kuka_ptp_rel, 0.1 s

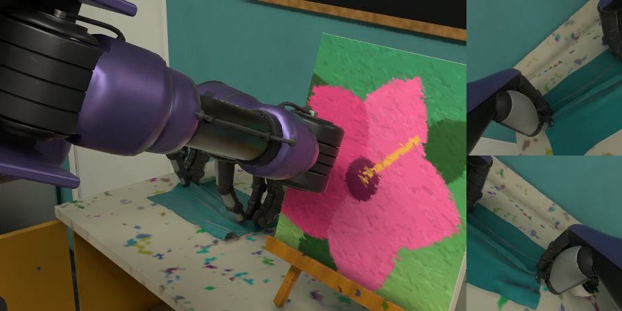R joints 65 -3 -92 78 28 -84 91, 733 176 41, 0 1 -100, 100 -8 0, 4, tips 28 71 214, 36 100 218, 7 104 218, -21 102 213, -48 105 191. L joints 18 38 -18 105 31 -71 20, 760 450 42, 1 0 -100, -100 9 -1, 0, tips 26 -67 218, 37 -90 220, 7 -87 219, -22 -88 213, -48 -92 191. Torso joints 674. Camera -277 -1143 824, 56 75 -36, 80 -60 -2

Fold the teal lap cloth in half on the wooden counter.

R: PTP_REL {A1 0.25, A2 -0.04, A3 0.33, A4 0.09, A5 0.21, A6 -0.29, A7 -0.27}
R: GRIP(4.7)
L: PTP_REL {A1 0.21, A2 0.21, A3 0.19, A4 0.43, A5 0.32, A6 -0.57, A7 0.07}
